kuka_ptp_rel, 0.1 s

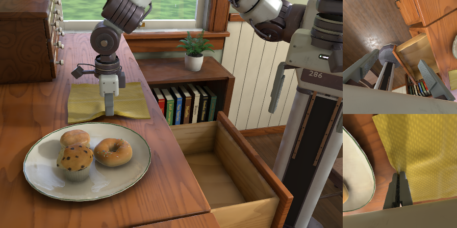R joints -40 136 -5 89 -34 34 -9, 460 -537 910, 0 0 -100, -74 -67 1, 4. L joints 133 -9 -116 69 -77 51 163, 513 -47 1108, 0 0 -100, 0 -100 0, 104. Torso joints 663. Camera 1045 -46 1369, -77 -39 -51, -48 87 6

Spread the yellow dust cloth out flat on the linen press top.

R: PTP_REL {A1 0.81, A2 -0.81, A3 -0.22, A4 0.33, A5 0.33, A6 -0.18, A7 -0.32}
R: GRIP(0.0)
L: PTP_REL {A1 0.01, A2 0.04, A3 0.06, A4 0.08, A5 0.00, A6 -0.05, A7 0.06}
